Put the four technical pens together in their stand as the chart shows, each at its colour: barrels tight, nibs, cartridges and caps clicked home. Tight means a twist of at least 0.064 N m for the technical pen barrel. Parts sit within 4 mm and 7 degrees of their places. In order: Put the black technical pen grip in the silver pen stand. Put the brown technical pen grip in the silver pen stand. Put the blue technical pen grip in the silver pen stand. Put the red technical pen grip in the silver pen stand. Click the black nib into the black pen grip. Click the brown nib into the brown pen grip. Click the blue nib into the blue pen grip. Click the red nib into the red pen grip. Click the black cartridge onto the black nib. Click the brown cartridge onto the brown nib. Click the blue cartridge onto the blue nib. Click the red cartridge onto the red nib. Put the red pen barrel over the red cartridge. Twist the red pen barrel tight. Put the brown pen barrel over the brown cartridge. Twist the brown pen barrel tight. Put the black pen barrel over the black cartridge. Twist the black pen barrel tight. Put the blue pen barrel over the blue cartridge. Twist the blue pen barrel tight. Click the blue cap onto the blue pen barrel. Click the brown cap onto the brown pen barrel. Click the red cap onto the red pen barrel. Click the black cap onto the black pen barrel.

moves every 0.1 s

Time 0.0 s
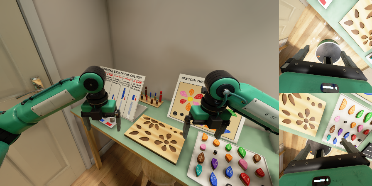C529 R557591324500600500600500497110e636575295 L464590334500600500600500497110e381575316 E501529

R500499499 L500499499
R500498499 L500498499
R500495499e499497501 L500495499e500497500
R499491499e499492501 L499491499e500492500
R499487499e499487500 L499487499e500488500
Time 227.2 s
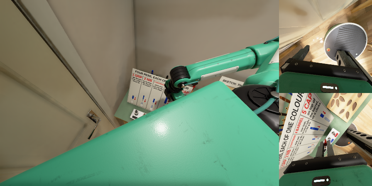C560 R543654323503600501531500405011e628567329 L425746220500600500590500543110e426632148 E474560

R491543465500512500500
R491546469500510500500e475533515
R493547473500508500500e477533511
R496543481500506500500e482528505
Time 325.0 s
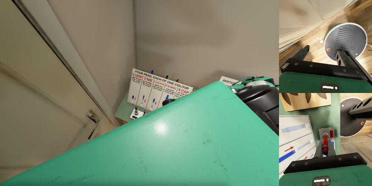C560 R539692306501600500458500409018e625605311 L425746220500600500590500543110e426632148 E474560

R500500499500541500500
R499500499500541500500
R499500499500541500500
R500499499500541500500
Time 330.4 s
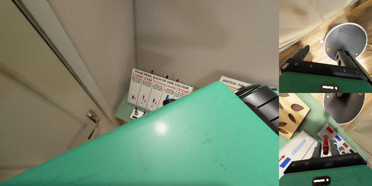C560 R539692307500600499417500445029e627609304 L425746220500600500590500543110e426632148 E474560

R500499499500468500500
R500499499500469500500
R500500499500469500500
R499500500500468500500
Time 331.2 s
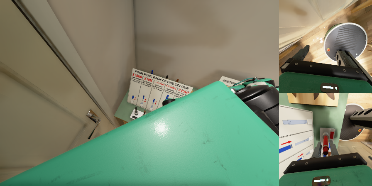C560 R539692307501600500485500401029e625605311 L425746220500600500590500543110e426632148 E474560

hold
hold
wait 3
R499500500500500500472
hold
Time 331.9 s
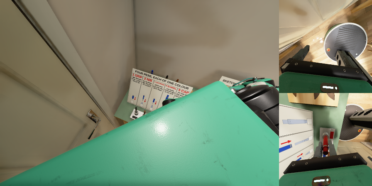C560 R539692307501600500485500401021e625605311 L425746220500600500590500543110e426632148 E474560

hold
R500499499
hold
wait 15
R500500499500506500500
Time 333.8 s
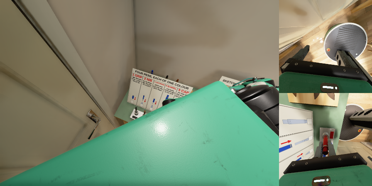C560 R539692307501600500484500401018e625605311 L425746220500600500590500543110e426632148 E474560

R500500499500522500500
R500499499500535500500
R500499499500540500500
R500499499500541500500
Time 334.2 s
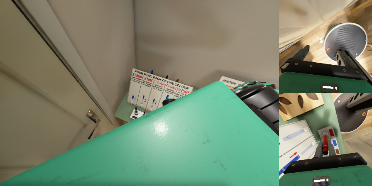C560 R539692307500600499439500421018e626607307 L425746220500600500590500543110e426632148 E474560

R500500499500541500500
R500500499500541500500
R500500499500541500500
R500500499500541500500
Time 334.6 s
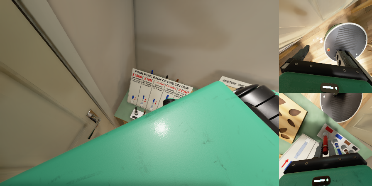C560 R539692307500600499405500469018e627610301 L425746220500600500590500543110e426632148 E474560

R500500499500541500500
R500500499500541500500
R500499499500541500500
R500500499500541500500
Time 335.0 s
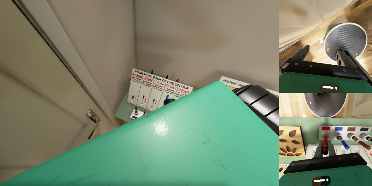C560 R539692306499600499404499528018e628614293 L425746220500600500590500543110e426632148 E474560

R500500500500541500500
R500500500500541500500
R500500499500540500500
R500500499500540499500
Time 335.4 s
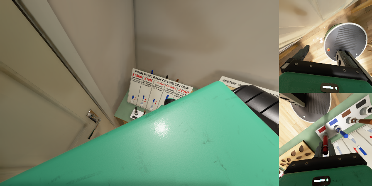C560 R539692306499600500436500577018e627619283 L425746220500600500590500543110e426632149 E474560

R500500499500541499500
R500500500500541500500
R500500500500541500500
R500500499500541500500
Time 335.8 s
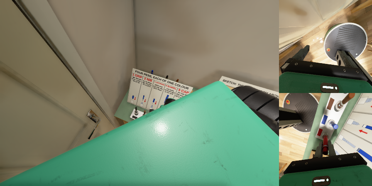C560 R539692307499600500491500600018e623625270 L425746220500600500590500543110e426632149 E474560

R500500499501535500500
R500500499500519500500
hold
hold
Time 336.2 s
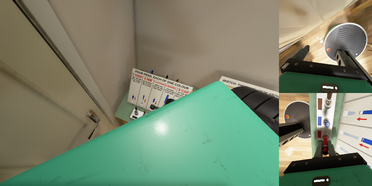C560 R539692307499600501516500599018e620629261 L425746220500600500590500543110e427632149 E474560

R500500500500500500514
R500500500500500500511
hold
R500499500
hold
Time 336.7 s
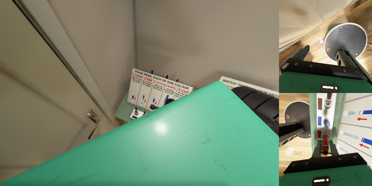C560 R539692307499600500516500599029e620629261 L425746220500600500590500543110e426632149 E474560

hold
hold
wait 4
R500500500500495500500
R500500500500484500500
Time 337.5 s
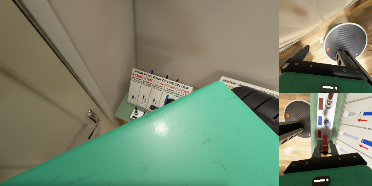C560 R539692307499600500510500599029e620628262 L425746220500600500590500543110e427632149 E474560

R500499500500473500500
R500499499500469500500
R500500499500468500500
R499500499500468500500
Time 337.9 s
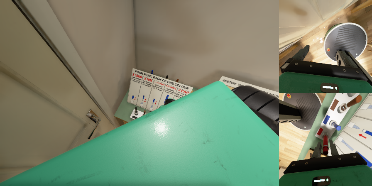C560 R539692306499600500466500594029e624624272 L425746220500600500590500543110e426632148 E474560

R499499500500468500500
R500499500500469500500
R500499500500469500500
R500500499499469500500
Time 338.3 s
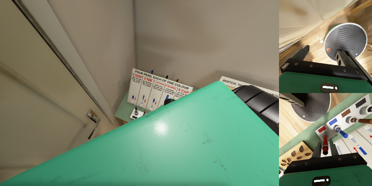C560 R539692306499600500427500569029e626620282 L425746220500600500590500543110e426632149 E474560

R500500499499468500500
R500500499500468500500
R500499499500468501500
R500499499500468501500
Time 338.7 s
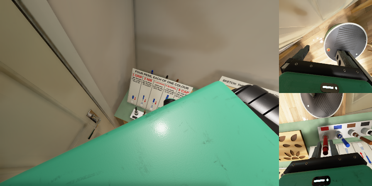C560 R539692306499600499404499528029e627616290 L425746220500600500590500543110e426632148 E474560

R501499500500469500500
R500499500500469500500
R500499500500469500500
R499500499500468500500
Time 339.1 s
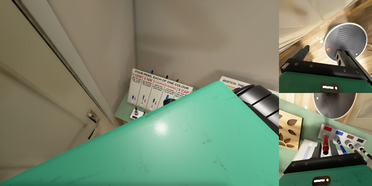C560 R539692307500600499401500489029e628613296 L425746220500600500590500543110e426632148 E474560

R499500499500468500500
R500499499500468500500
R501499499500469500500
R500499499499469500500
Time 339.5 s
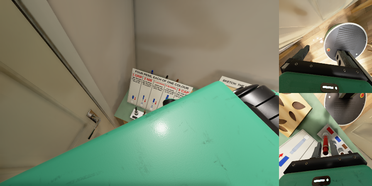C560 R539692306500600499420500440029e627610301 L425746220500600500590500543110e426632148 E474560

R500500499499469500500
R500500500500468500500
R500499500500468500500
R500499499500468500500
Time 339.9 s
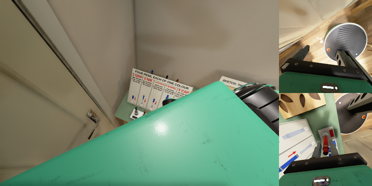C560 R539692307501600499455500411029e626608306 L425746220500600500590500543110e426632148 E474560

R499499499500468500500
R499499500500474500500
R500499500500486500500
hold
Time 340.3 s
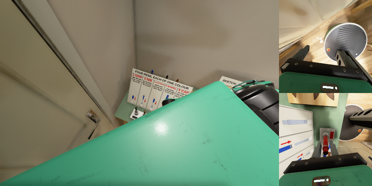C560 R539692307501600499484500401029e626607309 L425746220500600500590500543110e427632148 E474560

hold
R500500499500500500500
hold
R500499499
R500499499
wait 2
R500499499500500500472
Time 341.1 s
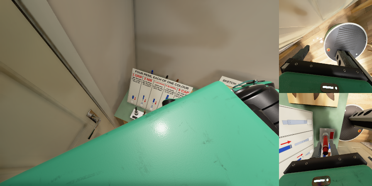C560 R539692307501600499484500401029e626607309 L425746220500600500590500543110e426632148 E474560

hold
hold
hold
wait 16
R500500499500506500500
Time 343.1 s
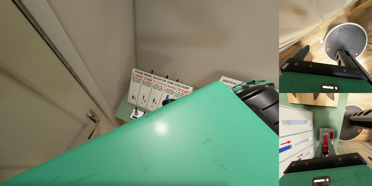C560 R539692307501600499484499401018e626607309 L425746220500600500590500543110e426632148 E474560

R500500499500521500500
R500500499500535500500
R500500499501540500500
R500500499501541500500
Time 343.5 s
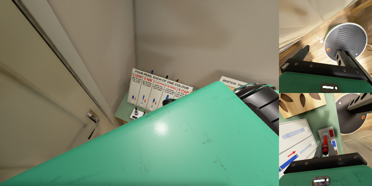C560 R539692306501600499445499417018e627609305 L425746220500600500590500543110e426632148 E474560

R500499499500541500500
R500499500500541500500
R500499500500541500500
R500500499500541499500
